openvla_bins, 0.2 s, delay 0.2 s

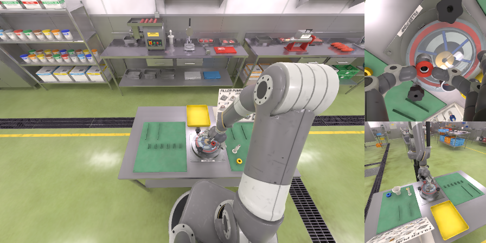R 221 152 861, -2 58 81, -66 -62 43, 24, tips 0 -27 158, 30 100 174, 0 21 161, -30 100 174. Base. Camera 911, 0 -60 -80

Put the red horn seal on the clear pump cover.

128 128 128 128 128 128 16 128 128 128 128 128 128 128 127 128 128 128 128 128 128 128
